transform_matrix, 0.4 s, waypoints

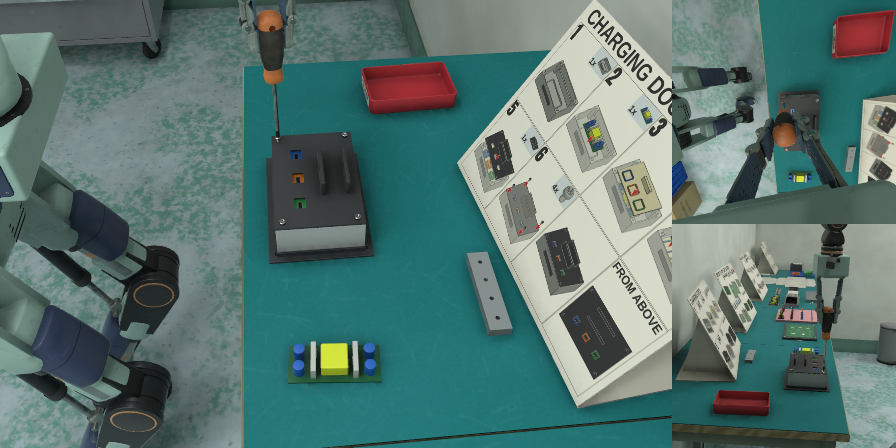R 414 49 237, 0 -1 -100, 98 22 -1, 31. Base. Camera 435 -707 687, 6 67 -74, 100 -8 0
matrix: -0.220 0.975 -0.004 0.414 0.975 0.220 -0.008 0.049 -0.007 -0.006 -1.000 0.237; gripper: 0.031
base: 0.000 0.000 0.000

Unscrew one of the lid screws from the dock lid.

matrix: -0.824 0.567 0.006 0.414 0.567 0.824 -0.010 0.049 -0.011 -0.004 -1.000 0.238; gripper: 0.000
